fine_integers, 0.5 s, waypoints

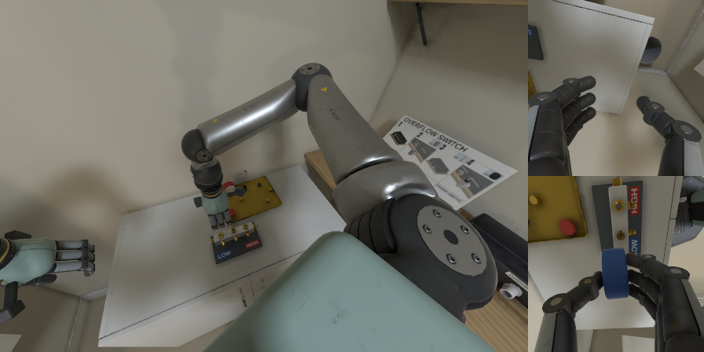R 466 -143 211, 2 1 -100, -95 32 -1, 22, tips 0 -21 144, 23 19 147, 0 19 147, -23 19 147. L 501 212 318, 19 -4 -98, 19 98 0, 52, tips 0 36 145, 23 -34 147, 0 -34 147, -23 -34 147. Base. Head -40 46. Camera 118 -51 758, 53 -45 -72, -64 -77 0
46617,-14335,21122,-18250,25293,9,2208,0,-2082,14412,2303,1892,14652,0,1896,14652,-2303,1899,14653,50117,21187,31809,2874,29373,-282,5208,0,3588,14476,2303,-3361,14705,0,-3390,14657,-2303,-3377,14662,0,0,0,-6951,7980

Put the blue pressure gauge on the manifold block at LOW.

45993,-12215,20926,-18298,25503,-35,761,0,203,13423,2303,530,14206,0,534,14207,-2303,538,14207,50100,21171,31837,2880,29370,-269,5217,0,3554,14513,2303,-3376,14701,0,-3429,14639,-2303,-3382,14661,-4,-2,-3,-6930,7978
